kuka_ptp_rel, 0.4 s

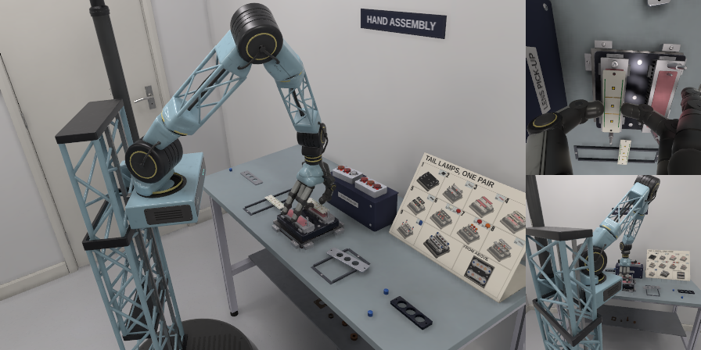R joints 20 43 40 126 -57 32 -144, 563 118 81, 1 0 -100, -88 -47 -1, 25, tips 0 -27 158, 30 115 165, 0 22 160, -30 115 165. Torso joints 603. Base. Camera 405 -1268 936, -1 89 -46, 99 -4 -10

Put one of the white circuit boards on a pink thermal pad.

PTP_REL {A1 -0.38, A2 0.49, A3 -0.52, A4 -0.06, A5 -0.80, A6 -0.37, A7 0.16}
GRIP(10.2)
